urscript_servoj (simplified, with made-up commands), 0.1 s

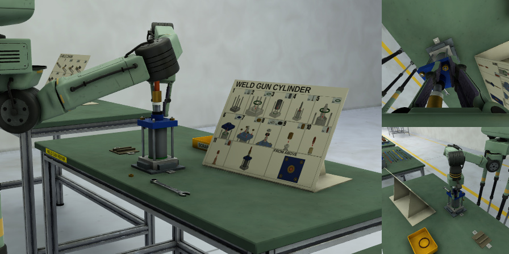R joints 34 109 -80 92 -68 107 -5, 699 110 172, -10 -10 -99, 92 -39 -6, 19. Torso joints 570. Base. Camera -193 -1353 408, 56 81 -17, 82 -57 0
servoj([0.5919, 1.8947, -1.3932, 1.6128, -1.1917, 1.8669, -0.0839])
rq_move(215)
set_torso([0.570])
set_base([0.000, 0.000, 0.0000])

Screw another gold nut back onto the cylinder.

servoj([0.5945, 1.8924, -1.3873, 1.6226, -1.1893, 1.8689, -0.6133])
